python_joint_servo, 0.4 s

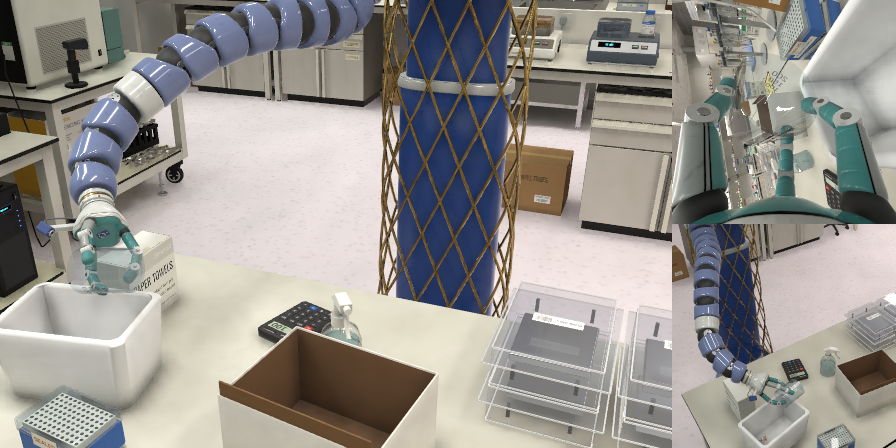R joints 13 31 7 -8 75 -21 93, 1056 -287 218, 66 63 -42, -56 3 -83, 66, tips 0 -65 151, 23 18 149, -23 18 149. Torso joints 731. Camera 1831 458 774, -83 -36 -42, -39 92 -1
arm.servo_j([0.223, 0.541, 0.123, -0.139, 1.310, -0.360, 1.624])
arm.gripper.move(0.066)
arm.move_thumb(0.000, -0.065, 0.151)
arm.move_index(0.023, 0.018, 0.149)
arm.move_middle(-0.023, 0.018, 0.149)
torso.move(0.731)

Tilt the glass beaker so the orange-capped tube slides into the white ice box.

arm.servo_j([0.134, 0.505, 0.180, -0.058, 1.204, -0.392, 1.077])
arm.gripper.move(0.051)
arm.move_thumb(0.000, -0.053, 0.153)
arm.move_index(0.018, 0.009, 0.147)
arm.move_middle(-0.018, 0.010, 0.147)
torso.move(0.732)
